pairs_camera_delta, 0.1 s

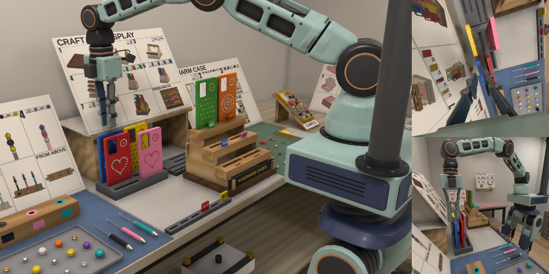R -277 -50 1206, 1 94 34, 73 22 -64, 18. Base. Camera 575, 0 -94 -34

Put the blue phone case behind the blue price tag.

position x=+0 y=+7 z=+3 rotation rx=+0.1 ry=-0.2 rz=+0.5 | base forward=+0 left=+0 turn_left=+0.0
